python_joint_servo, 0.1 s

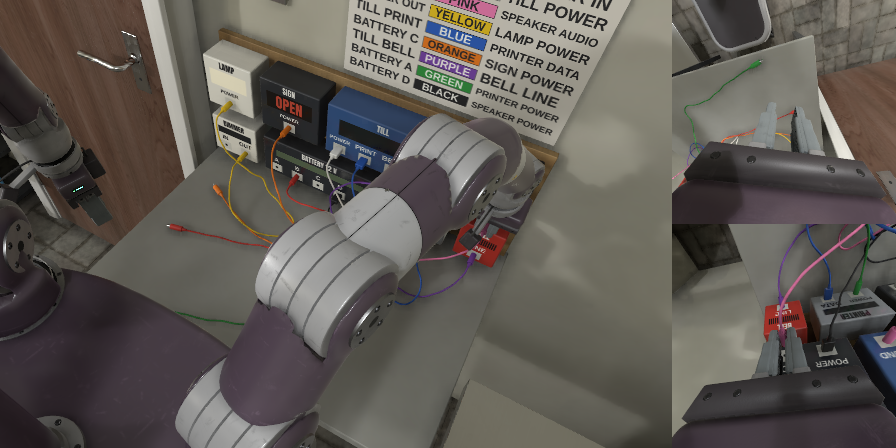R joints 15 37 35 60 11 29 -24, 605 -308 194, 34 1 -94, -2 100 0, 11. L joints 32 -15 53 121 23 18 -79, 269 286 208, 12 -6 -99, 42 91 -1, 24. Torso joints 791. Base. Camera -50 -307 896, 57 26 -78, 48 -88 6
right.servo_j([0.255, 0.643, 0.608, 1.045, 0.198, 0.514, -0.427])
right.gripper.move(0.011)
left.servo_j([0.556, -0.263, 0.927, 2.120, 0.409, 0.309, -1.379])
left.gripper.move(0.024)
torso.move(0.791)
base.move(0.000, 0.000, 0.000)

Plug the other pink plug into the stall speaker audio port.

right.servo_j([0.257, 0.657, 0.597, 1.031, 0.195, 0.526, -0.426])
right.gripper.move(0.000)
left.servo_j([0.555, -0.263, 0.927, 2.120, 0.409, 0.308, -1.378])
